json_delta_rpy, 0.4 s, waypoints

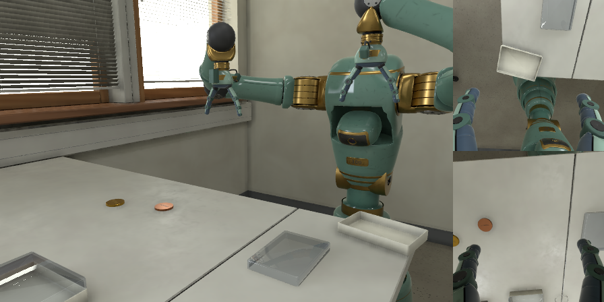R 384 -241 261, 0 0 -100, 0 100 0, 83, tips 0 -50 96, 0 49 97. L 348 84 296, 0 0 -100, 0 -100 0, 83, tips 0 50 96, 0 -49 97. Camera 1035 255 331, -78 -59 -20, -60 80 -2

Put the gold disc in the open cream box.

{"right": {"position": {"x": 1.0, "y": -0.6, "z": -45.6}, "rotation": {"roll": 0.0, "pitch": 0.1, "yaw": 0.0}}, "left": {"position": {"x": 1.2, "y": -0.6, "z": -45.3}}}
